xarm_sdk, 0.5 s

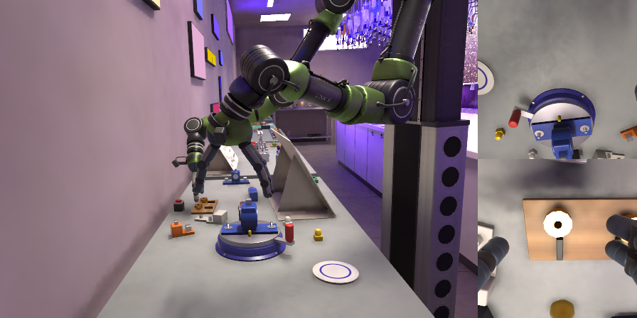R 607 -257 68, 0 0 -100, -21 -98 0, 80, tips 0 -50 146, 12 47 146, -12 48 147. L 600 319 233, 0 0 -100, 86 -50 0, 126, tips 0 75 145, 12 -74 147, -12 -74 147. Base. Camera 743 989 415, -23 -96 -18, -97 24 -4
right.set_servo_cartesian([607.1, -257.2, 67.6, -179.9, 0.0, -12.1])
right.set_gripper_position(539)
right.move_thumb(0.0, -49.7, 145.7)
right.move_index(11.5, 47.1, 146.5)
right.move_middle(-11.5, 47.6, 146.6)
left.set_servo_cartesian([600.4, 319.5, 233.3, -179.9, 0.0, 59.8])
left.set_gripper_position(850)
left.move_thumb(0.0, 75.2, 145.4)
left.move_index(11.5, -74.1, 146.5)
left.move_middle(-11.5, -74.1, 146.5)
base.move(0.0, 0.0, 0.0)

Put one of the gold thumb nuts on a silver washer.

right.set_servo_cartesian([606.8, -256.4, 51.5, -179.8, -0.1, -12.3])
right.set_gripper_position(348)
right.move_thumb(0.0, -38.5, 145.8)
right.move_index(11.5, 35.7, 146.5)
right.move_middle(-11.5, 36.1, 146.6)
left.set_servo_cartesian([600.4, 319.3, 233.3, -179.9, 0.0, 59.8])
base.move(0.1, 0.0, 0.0)
